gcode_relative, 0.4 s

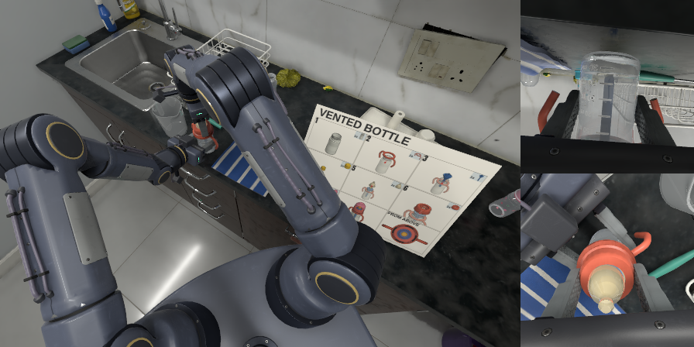R 602 -64 116, 0 0 -100, 100 -2 0, 54. L 603 -65 50, 54 -75 -37, 81 59 0, 56. Base. Head -23 59. Camera 37 -26 715, 47 -20 -86, -39 -92 0

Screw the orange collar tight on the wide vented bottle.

T1 G91 G1 X0.0 Y0.0 Z0.0 A0.0 B0.0 C0.0 S45.4
T2 G91 G1 X0.0 Y0.0 Z0.0 A0.0 B0.0 C0.0 S46.1
